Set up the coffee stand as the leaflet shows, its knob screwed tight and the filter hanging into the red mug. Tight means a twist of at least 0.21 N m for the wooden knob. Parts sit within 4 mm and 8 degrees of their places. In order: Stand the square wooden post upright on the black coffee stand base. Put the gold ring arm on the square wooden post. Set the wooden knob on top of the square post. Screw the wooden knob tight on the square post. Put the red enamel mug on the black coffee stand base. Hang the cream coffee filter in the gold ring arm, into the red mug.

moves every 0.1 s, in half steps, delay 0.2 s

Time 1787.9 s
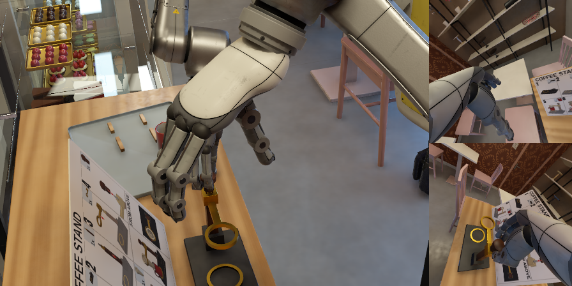C536 R483680471500600500473500404033t515526634i526574635m507575635r489544566e485583568 L491603374500600500583500556104t509510633i525388635m507387635r489387631e575600347

Ri500502500
Rm500501500r500500502
hold
Rt500502501i500497501m500497501r500500501
Rt500503501m500496501
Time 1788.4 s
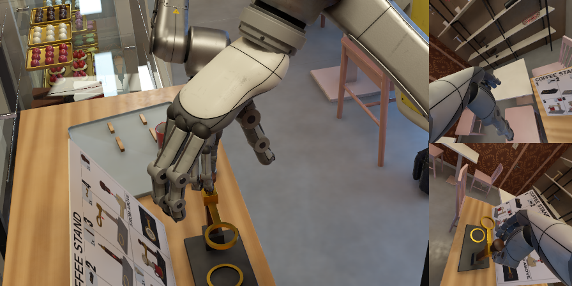C536 R483680471500600500473500404035t515526634i526576635m507576635r489543571e485583568 L491603374500600500583500556104t509510633i525388635m507387635r489387631e575600347

Rt501504500i500495500m500495500
Rt501505500i500494500m500495500
Rt500503499i500497499m500498499
Rt501510498i499495499m500496498r500501498
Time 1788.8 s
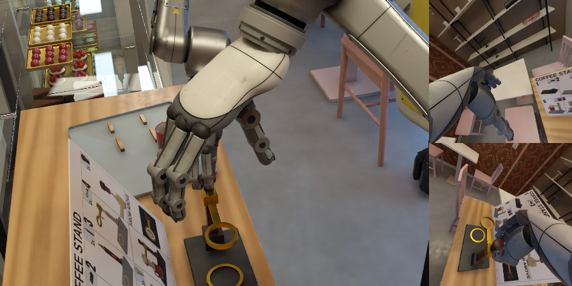C536 R483680471500600500473500404026t515529634i526571636m507571636r489543571e485583568 L491603375500600500583500556104t509510633i525388635m507387635r489387631e575600347

Rt502518494i498492497m500492496r500500497
Rt502523493i498490497m500490496r500500497
Rt502522493r500500497
Rt502522493i499489497m499489496r500500497
Rt502522493r500500497
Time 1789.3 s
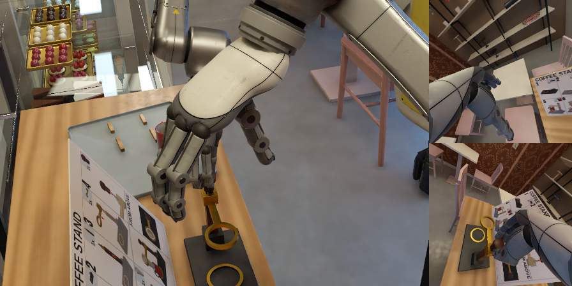C536 R483680471500600500473500404022t516532634i525569635m507570635r489543568e485583568 L491603375500600500583500556104t509510633i525388635m507387635r489387631e575600347

Rt501521494m499490497r500500497
Rt501520494i498491497m500491497r500501497
Rt500510498i499495499m500496499r500500499
Rt500500499i501500500m500500499r500500502
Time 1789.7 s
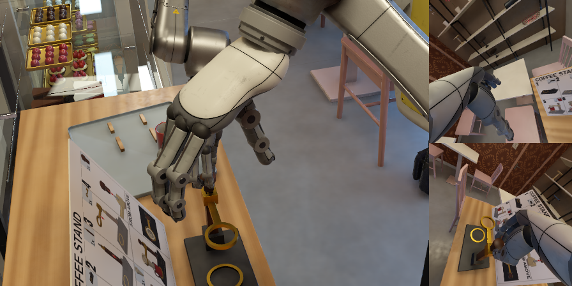C536 R483680471500600500473500404021t515532634i526569635m506569635r489544564e485583568 L491603375500600500583500556104t509510633i525388635m507387635r489387631e575600347

Rt500499500i500501500m500501500
hold
Ri499501500m500501500
Rt500500499i500501500m500501500
Rt499496500i500505500m500505500
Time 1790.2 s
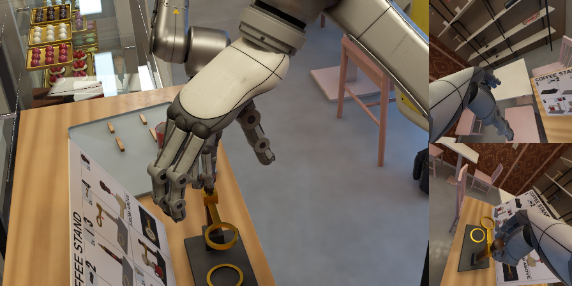C536 R483680471500600500473500404026t515529634i526571635m506571635r489544566e485583568 L491603374500600500583500556104t509510633i525388635m507387635r489387631e575600347

Rt499495500i500505500m500505500r500499503
Ri500505500r500500504
Rt500499500r500500504
Rr500500503
hold
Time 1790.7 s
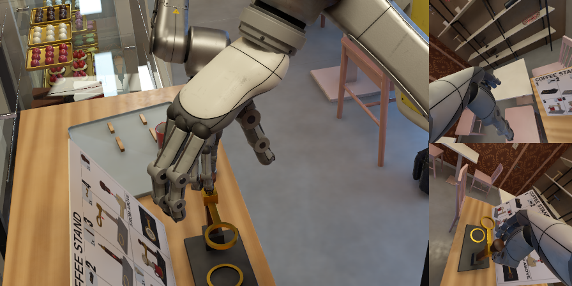C536 R483680471500600500473500404036t514525634i526576635m506576635r489544569e485583568 L491603374500600500583500556104t509510633i525388635m507387635r489387631e575600347

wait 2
Rt500503500i500497500m501497500
Rt501504500i500495500m501496500
Rm500496500
Rt501503500i500495500m500496500
Rt500503500i500496500m500496500
